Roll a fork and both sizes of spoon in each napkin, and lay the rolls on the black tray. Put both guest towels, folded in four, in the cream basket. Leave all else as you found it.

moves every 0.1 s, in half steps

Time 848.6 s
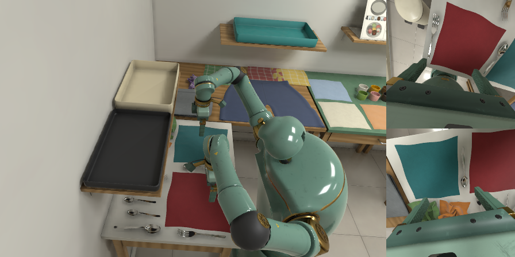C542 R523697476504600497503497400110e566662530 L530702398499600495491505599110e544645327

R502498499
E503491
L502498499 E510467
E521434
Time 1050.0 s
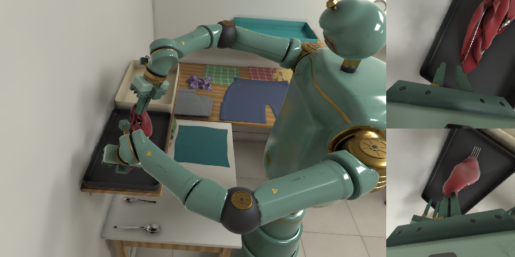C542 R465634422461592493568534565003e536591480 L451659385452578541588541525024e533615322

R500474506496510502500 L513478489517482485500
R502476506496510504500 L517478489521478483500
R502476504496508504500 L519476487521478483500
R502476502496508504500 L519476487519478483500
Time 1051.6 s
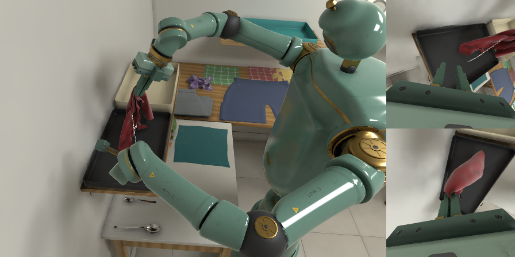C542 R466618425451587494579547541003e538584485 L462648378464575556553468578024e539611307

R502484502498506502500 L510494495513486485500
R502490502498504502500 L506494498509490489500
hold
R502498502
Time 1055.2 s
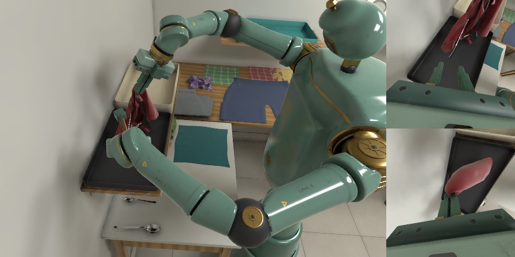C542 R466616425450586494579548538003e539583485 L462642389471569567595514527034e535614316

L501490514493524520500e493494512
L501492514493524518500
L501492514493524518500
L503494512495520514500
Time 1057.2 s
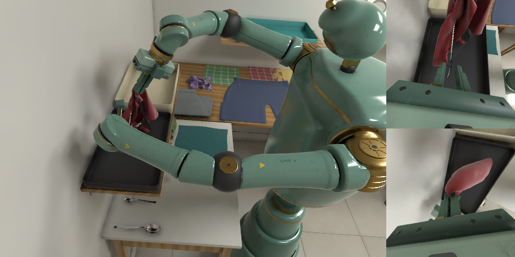C542 R466616426450586494579548538003e539583485 L458649404491573568598518493023e528613345

hold
hold
L502500500
hold
hold
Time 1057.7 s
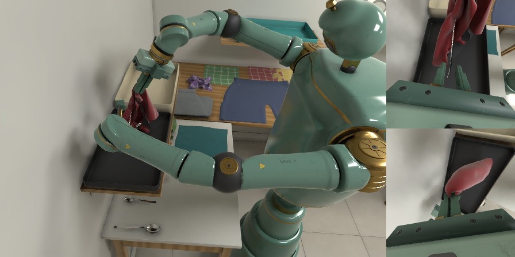C542 R466616425450586494579548538003e539583485 L458650404491573568598519494023e528613345

hold
L502498500500500500496
hold
L502498500498500500496
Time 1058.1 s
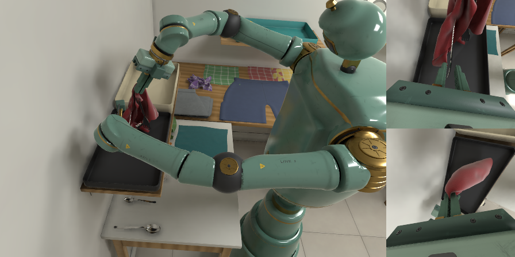C542 R466616425450586494579548538003e539583485 L458650404491573568598518494019e528613345

L500498500500500500496
L502498500500502500496
L502500500500500500496
L500498500500500500496
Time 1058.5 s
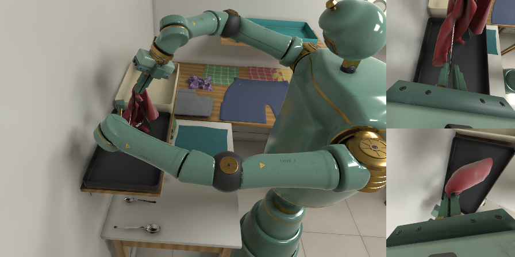C542 R466616425450586494579548538003e539583485 L458649404491573568598518493011e528613345

L502500500500500500497
L502498500500500500497
hold
L502498500500500500497
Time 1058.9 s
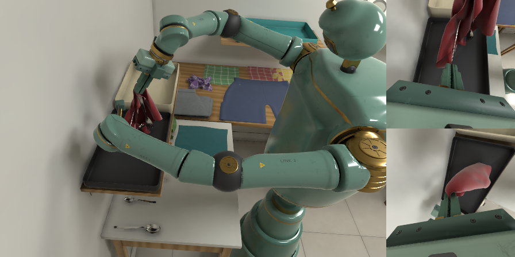C542 R466616425450587494579548538003e539583485 L458650404491573568598518493002e528613345

hold
hold
hold
hold
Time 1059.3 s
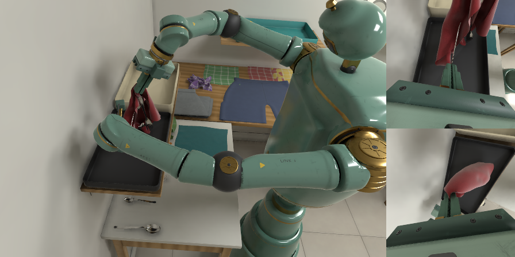C542 R466616425450586494579548538003e539583485 L458650404491573568598518493001e528613345

L500498500500500502506
hold
hold
hold
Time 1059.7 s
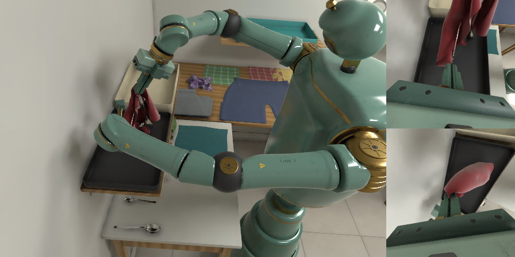C542 R466616425450586494579548538003e539583485 L458650404491573568598519493002e528613345

hold
hold
hold
L502500496
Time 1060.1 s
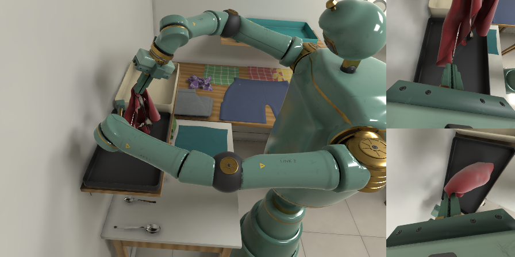C542 R466616425450586494579548538003e539583485 L458650404491573568598519493002e528613345

L502502492
L501506488
L501508484
L501510482
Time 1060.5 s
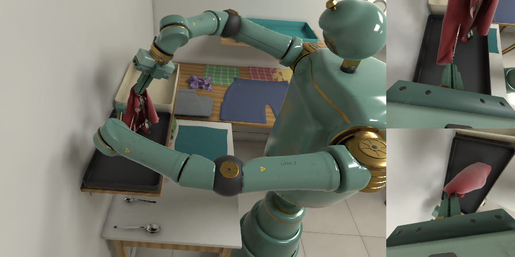C542 R466616425450586494579548538003e539583485 L458651401490573568598519493002e528614343

L501510482
L501510480
L501508480
L499508482
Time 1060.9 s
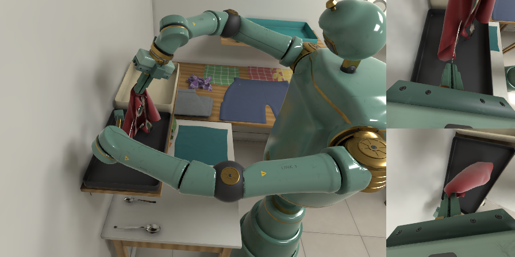C542 R466616425450586494579548538003e539583485 L458653398491573568598519493002e529615340

L499508482
L499510482
L499510480
L499510480
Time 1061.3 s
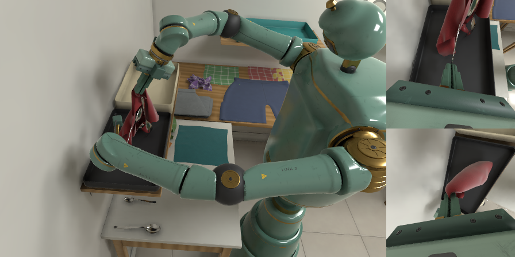C542 R466616425450587494579548538003e539583485 L457655394491573568598519493002e529616339

L499510480
L499508484
L499504490
hold
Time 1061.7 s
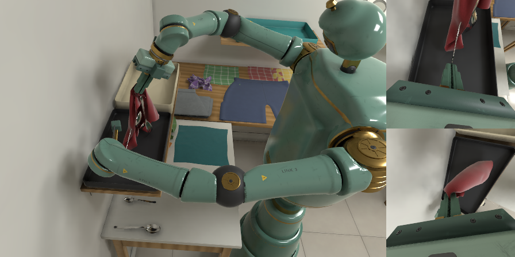C542 R466616425450586494579548538003e539583485 L457657391491573568598519493002e529617338

hold
hold
hold
hold
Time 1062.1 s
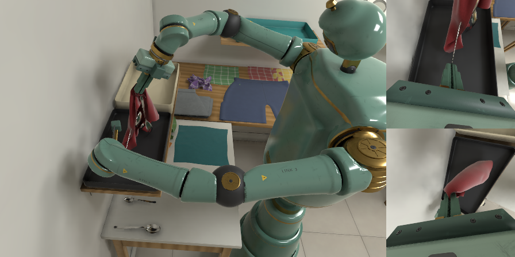C542 R466616425450586494579548538003e539583485 L457657391491573568598519493002e529617338

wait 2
R502498502 L502498498
R502498506
R503496510 L502500494
R505494512 L502500494
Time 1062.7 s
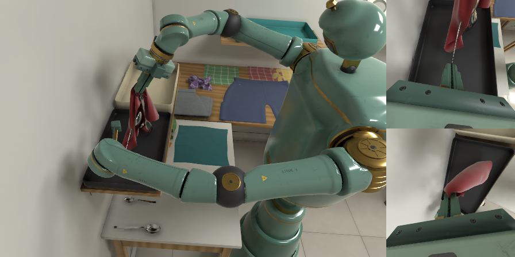C542 R466616426450586494579548538003e539583486 L457657390491573568598519493002e529617338

R505494512 L502500492
R503496512 L501500490
R501496512 L501500488
R501494514 L499500488
